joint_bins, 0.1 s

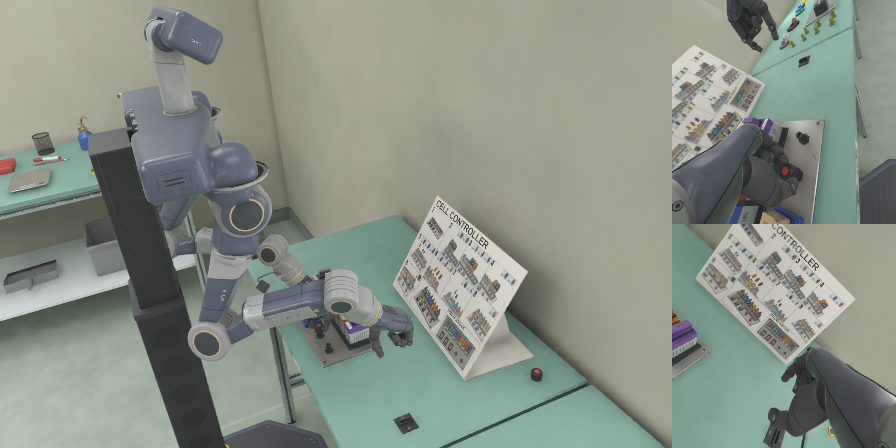R joints -1 -17 37 122 32 -78 -36, 329 -319 143, 0 0 -100, 100 9 0, 26, tips 15 19 124, 15 75 126, 6 43 74, -10 40 66, -21 39 60. L joints 3 -26 -41 105 -8 -48 -17, 246 -56 44, 2 1 -100, -65 76 -1, 12, tips 16 -27 124, 15 -63 125, 7 -44 70, -10 -42 62, -21 -40 57. Torso joints 681. Base. Camera -68 -1171 986, 29 82 -49, 92 -38 -9

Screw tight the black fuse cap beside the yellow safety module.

128 128 128 128 128 128 128 68 128 128 128 128 128 128 128 128 128 128 128 128 128 128 128 128 128 128 128 128 128 128 0 126 128 128 128 129 128 128 128 128 128 128 128 128 128 128 128 128 128 128
